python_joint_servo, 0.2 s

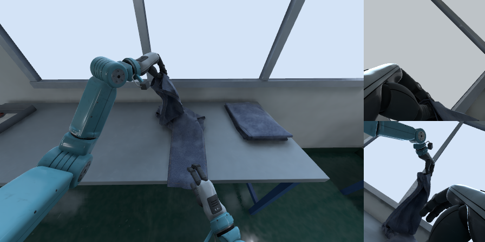R joints -13 26 -45 128 -90 -29 95, 366 -37 111, 77 38 -51, 51 11 85, 52, tips 15 13 124, 21 80 125, 4 80 125. L joints 65 16 -25 95 34 -57 12, 673 78 380, 60 -37 -71, -65 31 -70, 0, tips 17 -40 125, 22 -53 126, 6 -47 126. Torso joints 291. Base. Head 0 40. Camera 159 0 556, 77 0 -64, 0 -100 0
right.servo_j([-0.220, 0.446, -0.790, 2.237, -1.573, -0.503, 1.657])
right.gripper.move(0.052)
right.move_thumb(0.015, 0.013, 0.124)
right.move_index(0.021, 0.080, 0.125)
right.move_middle(0.004, 0.080, 0.125)
left.servo_j([1.135, 0.273, -0.441, 1.664, 0.590, -1.003, 0.208])
left.gripper.move(0.000)
left.move_thumb(0.017, -0.040, 0.125)
left.move_index(0.022, -0.053, 0.126)
left.move_middle(0.006, -0.047, 0.126)
torso.move(0.291)
base.move(0.000, 0.000, 0.000)
head.move(0.000, 0.699)

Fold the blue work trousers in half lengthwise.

right.servo_j([-0.056, 0.517, -0.772, 2.337, -1.086, -0.490, 1.349])
left.servo_j([1.139, 0.272, -0.441, 1.663, 0.590, -1.005, 0.209])
left.move_thumb(0.019, -0.071, 0.110)
left.move_index(0.018, -0.030, 0.115)
left.move_middle(0.005, -0.037, 0.119)
